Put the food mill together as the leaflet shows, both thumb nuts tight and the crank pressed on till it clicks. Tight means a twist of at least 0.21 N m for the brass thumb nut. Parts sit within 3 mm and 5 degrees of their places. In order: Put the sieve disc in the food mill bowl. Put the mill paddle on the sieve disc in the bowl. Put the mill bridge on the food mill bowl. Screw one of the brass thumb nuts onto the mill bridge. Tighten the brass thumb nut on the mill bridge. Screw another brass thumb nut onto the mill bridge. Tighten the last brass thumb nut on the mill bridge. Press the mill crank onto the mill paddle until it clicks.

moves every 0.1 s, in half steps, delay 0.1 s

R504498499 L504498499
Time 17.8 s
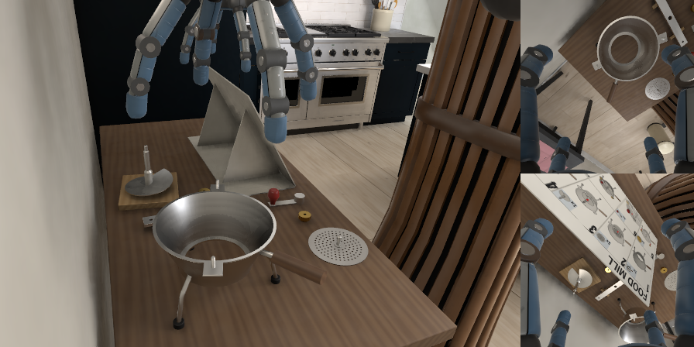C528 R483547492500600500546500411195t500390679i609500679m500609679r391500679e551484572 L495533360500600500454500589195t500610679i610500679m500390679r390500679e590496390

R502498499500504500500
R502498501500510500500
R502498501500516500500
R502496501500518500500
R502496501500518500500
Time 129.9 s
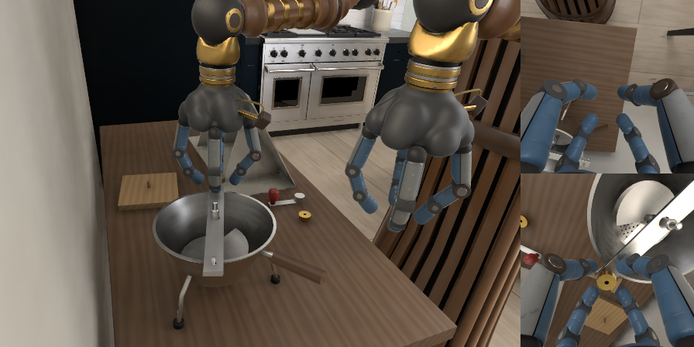C528 R485587409500600501403500477046t500467679i532499678m500533679r468500679e557502485 L556573367500600500595500470049t500535679i534500679m500466679r466500679e652507408

R501498502500402500500
R502498501500402500500
R502498501500404500500
R501498502500404500500
R500496500500402500500
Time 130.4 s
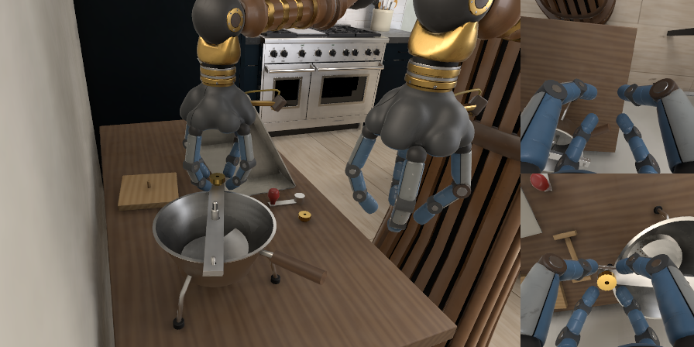C528 R486587409499600500460500408046t500467679i532499678m500533679r468500679e556502486 L556573367500600500595500470049t500535679i534500679m500466679r466500679e652507408

R502498501500402500500
R501500502500402500500
R501500502500402500500
R502498501500402500500
R501498502500402500500
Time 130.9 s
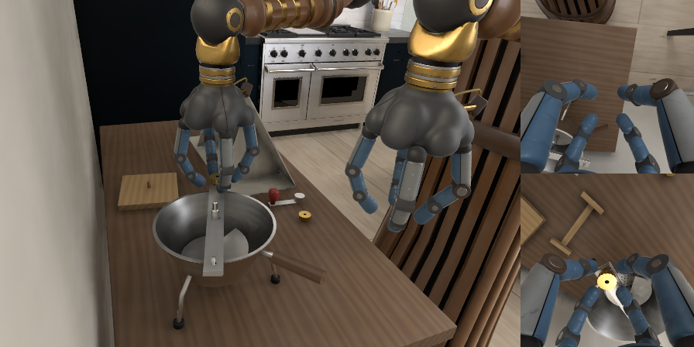C528 R486587409500600500551500414046t500467679i532499678m500533679r468500679e554502487 L556573367500600500595500470049t500535679i534500679m500466679r466500679e652507408

R503498505500402500500
R503500505500402500500e498500499
R503500503500402500500
R502498501498402499500
R502498501498402501500
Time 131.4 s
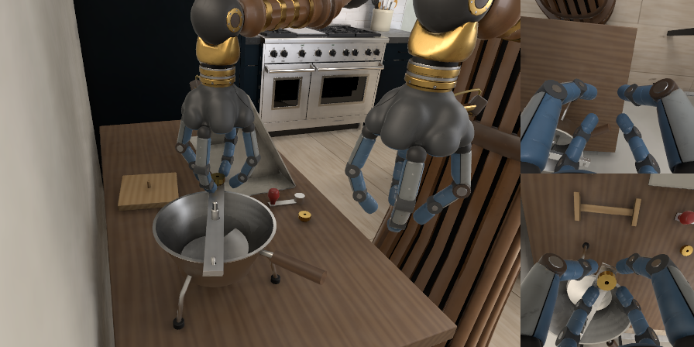C528 R487587409500600499600500490046t500467679i532499678m500533679r468500679e553502488 L556573367500600500595500470049t500535679i534500679m500466679r466500679e652507408

R501498502499414502500
R503498503500432500500
R501498502500456500500
R501498502500482500500
hold
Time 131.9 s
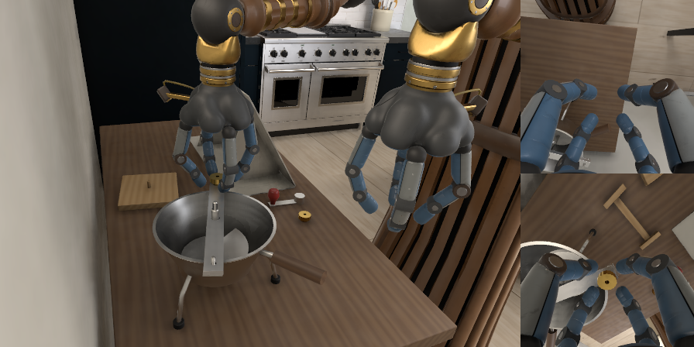C528 R487587410500600499590500543046t500467679i532499678m500533679r468500679e552502489 L556573367500600500595500470049t500535679i534500679m500466679r466500679e652507408

hold
hold
Rt500506500i495501500m500495500r506500500
Rt500511500i490501500m500489500r511500500
Rt500503499i496500499m500495499r505500498
Rt500510495i485500493m500484493r516500492
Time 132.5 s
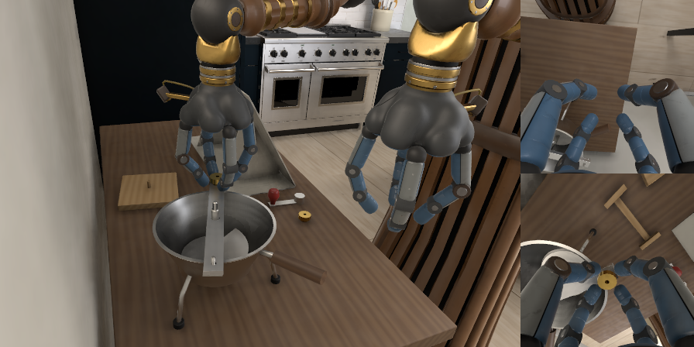C528 R487587409500600499590500543030t500475679i525500678m500526679r476500679e552502489 L556573367500600500595500470049t500535679i534500679m500466679r466500679e652507408

Rt500503500i497500500m500497500r503500500
Rt500501501i503500502r497500502
Rt500501499i496500498m500497498r504500498
Rt500509493i484500490m500484490r516500490
R501500502500514500500t500514491i477500486m500478486r523500486
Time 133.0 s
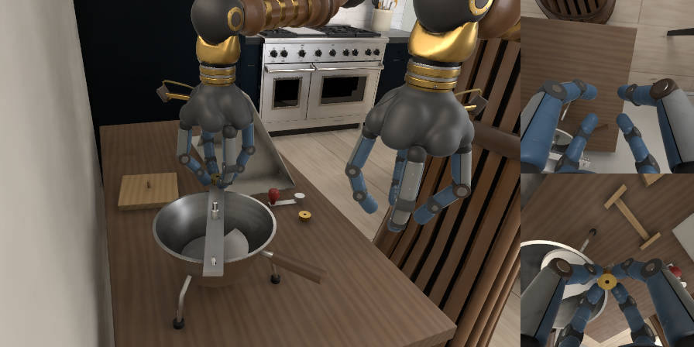C528 R487587409500600499591500542022t500478677i521500676m500520676r479500676e552502489 L556573367500600500595500470049t500535679i534500679m500466679r466500679e652507408

R501496502500538500500t500514492
R501494502500564500500t500515492i477500487m499478487r523499486
R501494502500584500500t500515491i477500486m499478486
R501496502500594500500r523499485
R501496502500596500500m500478486
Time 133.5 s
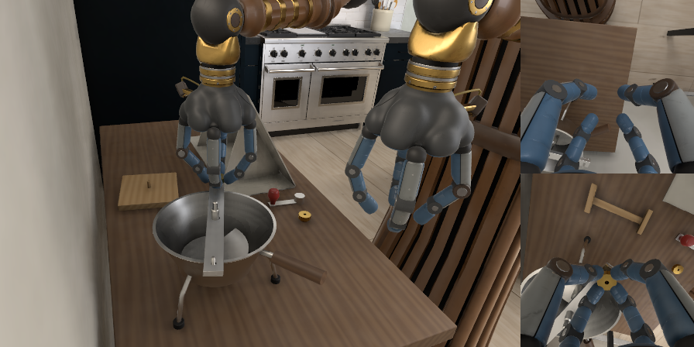C528 R487588409500600499598500481021t500479676i520500676m500519676r480500676e553502488 L556573367500600500595500470049t500535679i534500679m500466679r466500679e652507408

R502496501500598500500
R501496502500598500500
R502496501500598500500
R502498501500598500500
R502498501500598500500
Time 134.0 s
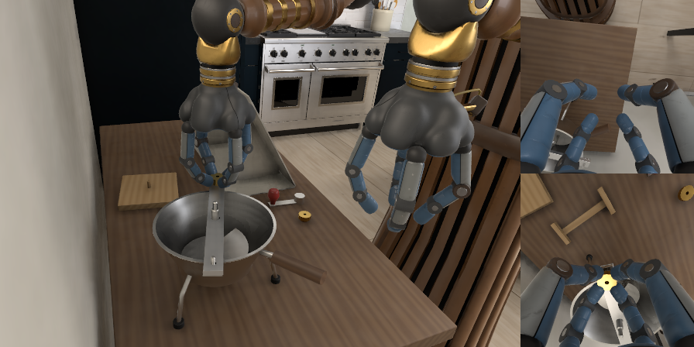C528 R486588409499600499543500410021t500479676i520500676m500519676r480500676e555502487 L556573367500600500595500470049t500535679i534500679m500466679r466500679e652507408

R501498502500598500500
R501498502500596500500
R501498502501596498500
R501496502501598498500
R502496501500598500500
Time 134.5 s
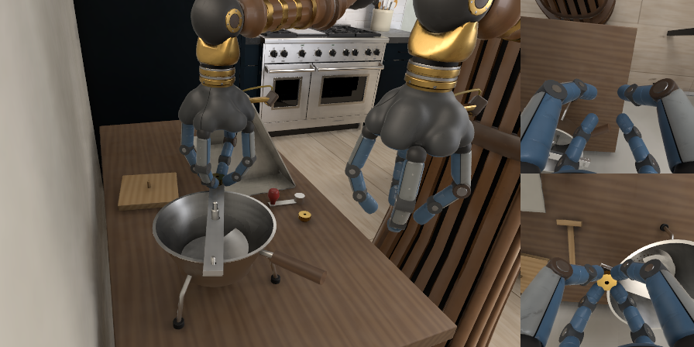C528 R486588409500600501445501416021t500479676i520500676m500519676r480500676e556502485 L556573367500600500595500470049t500535679i534500679m500466679r466500679e652507408

R504498501500598500500
R503498503500598500500
R501498502500598500500
R504498501500596500500
R504498501500596500500
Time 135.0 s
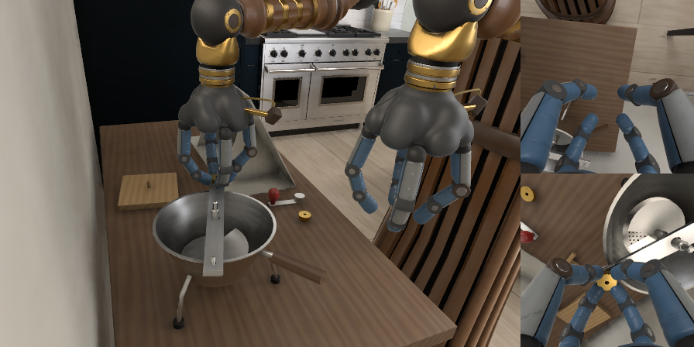C528 R485588409500600501401501484020t500479676i520500676m500519676r480500676e557502484 L556573367500600500595500470049t500535679i534500679m500466679r466500679e652507408

R504498501500598500500
R504498501500598500500
R502498501500598500500
R502498501500598500500
R502498501500596500500
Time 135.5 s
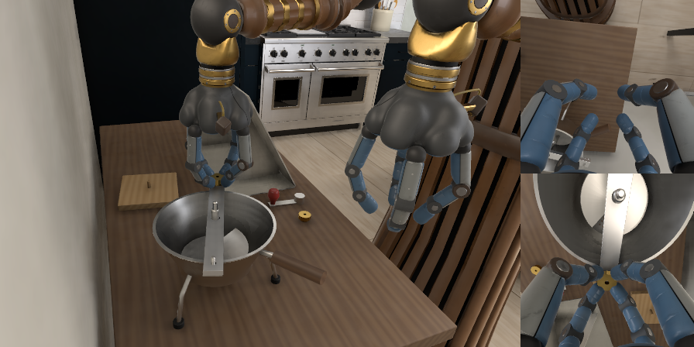C528 R486588410501600500436501576020t500479676i520500676m500519676r480500676e559502483 L556573367500600500595500470049t500535679i534500679m500466679r466500679e652507408

R502498501500596500500
R502498501500598500500
R502498501500598500500
R500498500499590502500
R500498500499574502500i477499485m500479487r524499485
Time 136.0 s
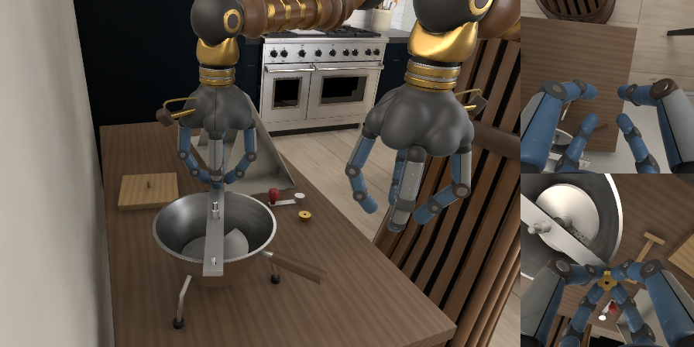C528 R486588410501600499511500599020t500479676i520500676m500520676r480500676e560502482 L556573367500600500595500470049t500535679i534500679m500466679r466500679e652507408

R500498500500554500500
R500498500500526500500
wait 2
Rt500512493i480499488m500482489r521499488
Rt500505497i491499495m500492496r509500495
R500498500500500500500t500499500i501500500m500501500r499500500
Rt500499500
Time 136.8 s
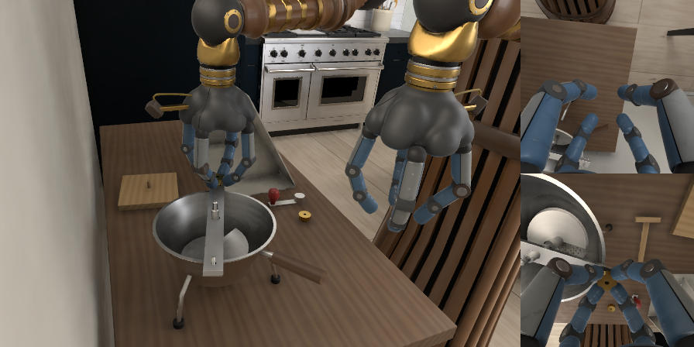C528 R486588410501600500535500594022t500479676i521500676m500520676r480500676e561502481 L556573367500600500595500470049t500535679i534500679m500466679r466500679e652507408

Rt500498500i501500500m500501500r499500500
Rt500498500i502500500m500501500r499499500
Rt500496500i504500500m500504500r495499500
Rt500494501i507500501m500508501r492499501
Rt500494502i507500502m500509502r492500502
Rt500495502i506500502r494500502
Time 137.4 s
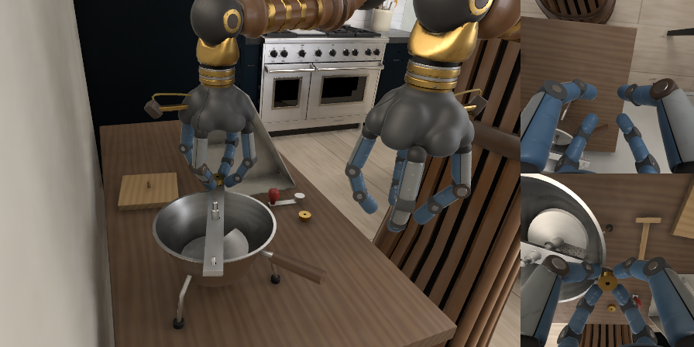C528 R486588410501600500535500594036t500472677i527500677m500528677r472500677e560502481 L556573367500600500595500470049t500535679i534500679m500466679r466500679e652507408

R503498503500498500500
R503498503500480500500t500498501
R501498502500456500500
R501498502498432499500i501500501
R501498502498414499500
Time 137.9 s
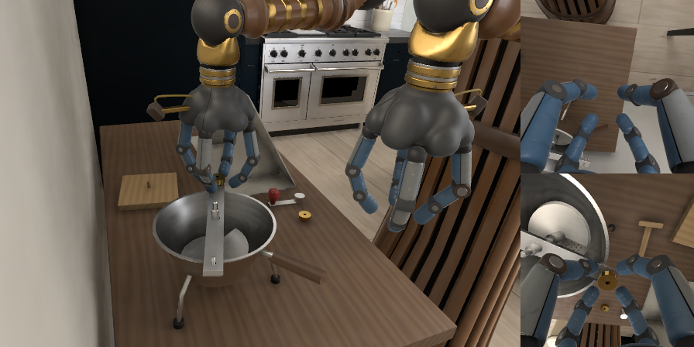C528 R486588410501600500513500599044t500468679i532500678m500532678r468500678e560502481 L556573367500600500595500470049t500535679i534500679m500466679r466500679e652507408

R501500502499406502500t500499500
R499500502499402502500
R501498502500402500500
R501498502500404500500
R502498501500402500500
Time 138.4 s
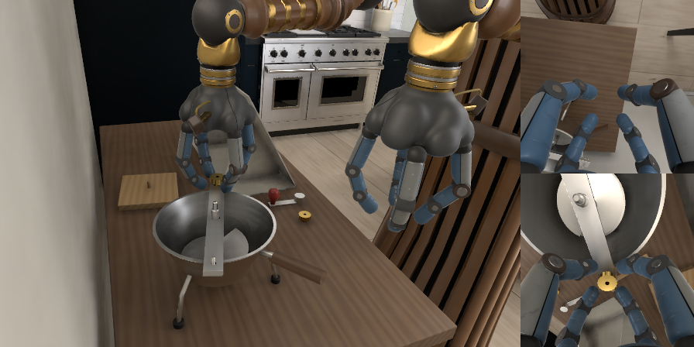C528 R486588410501600500430500571045t500467679i533500679m500532678r468500678e559502483 L556573367500600500595500470049t500535679i534500679m500466679r466500679e652507408

R501498502500402500500
R501498502500402500500i500499500
R501498502500404500500
R502498501500404500500
R502498501500402500500
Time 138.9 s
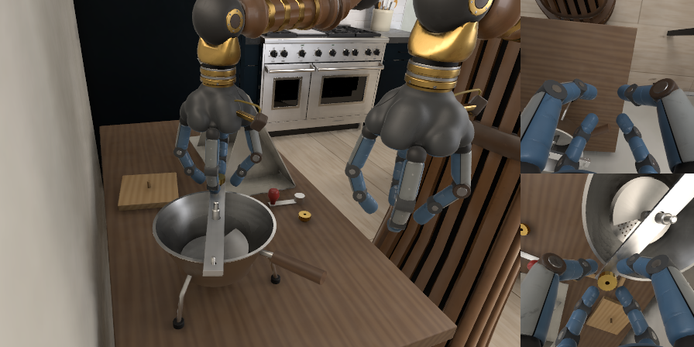C528 R486588409500600501401500486045t500467679i533500679m500532678r468500678e558502485 L556573367500600500595500470049t500535679i534500679m500466679r466500679e652507408

R501498502500402500500
R501498502500404500500
R501498502500404500500
R499498502500402500500
R499498502500402500500
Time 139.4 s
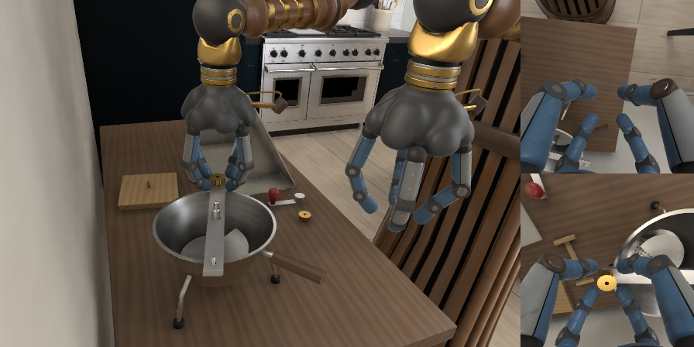C528 R486588409499600500460500408045t500467679i533500679m500532678r468500678e556502486 L556573367500600500595500470049t500535679i534500679m500466679r466500679e652507408

R502498501500402500500
R502498501500404500500
R501498502500404500500
R499498502500402500500
R501498502500402500500
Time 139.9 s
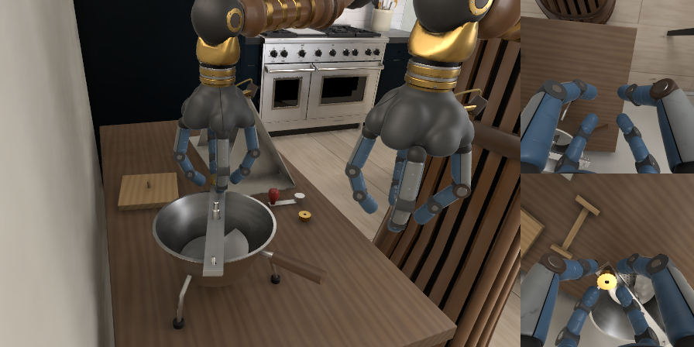C528 R486587409500600500542500409045t500467679i533500679m500532678r468500678e554502487 L556573367500600500595500470049t500535679i534500679m500466679r466500679e652507408

R501498502500404500500
R503500503500404500500
R503500503498402499500
R501498502498402499500
R501498502499402502500
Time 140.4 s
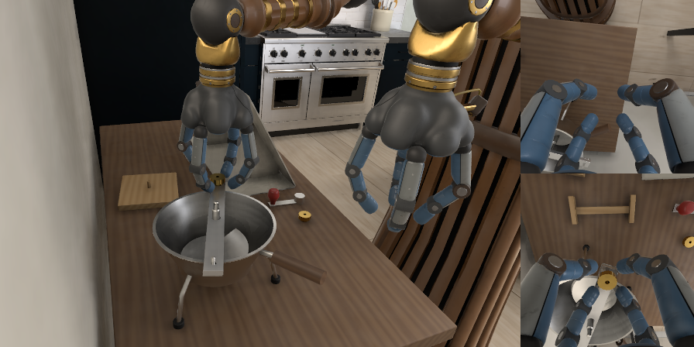C528 R487588409500600499598500479045t500467679i533500679m500532678r468500678e552502489 L556573367500600500595500470049t500535679i534500679m500466679r466500679e652507408

R501498502499412502500
R501500502500430500500
R500498500500454500500
R499498502500480500500
hold
